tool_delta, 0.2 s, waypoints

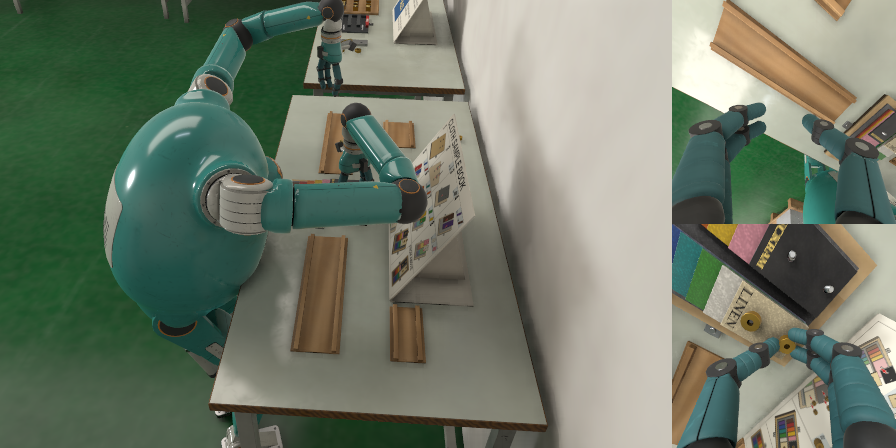R 57 903 1205, 1 100 0, 82 0 57, 9, tips 0 -13 145, 12 12 145, -12 14 146. L -9 770 1578, 0 100 0, 44 0 -90, 40, tips 0 29 145, 12 -28 146, -12 -28 146. Base. Camera 1813, 1 64 77, 100 -1 0

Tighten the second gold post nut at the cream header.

R500500500500500551491t500508497i500496499m500493498 L499500499500501500499t500500500i500500500m500500500 B500500500
